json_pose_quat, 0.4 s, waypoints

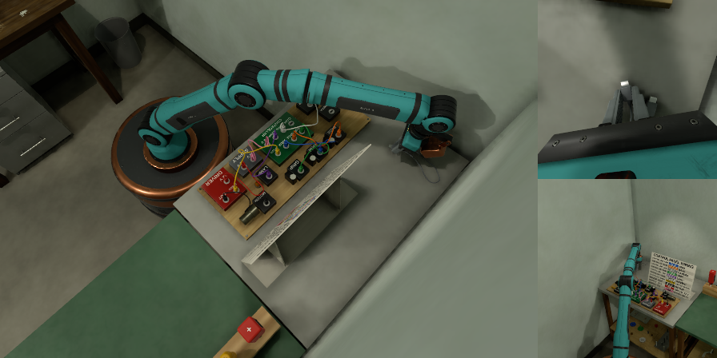R 770 646 12, -22 -14 -97, -53 85 0, 17. Camera 1059 23 1019, -39 18 -90, 55 84 -7
{"arm": {"position": [0.770, 0.646, 0.012], "rotation": [0.125, 0.272, -0.953, 0.037], "gripper": 0.017}}

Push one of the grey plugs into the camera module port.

{"arm": {"position": [0.762, 0.636, 0.014], "rotation": [0.120, 0.402, -0.906, 0.054], "gripper": 0.000}}
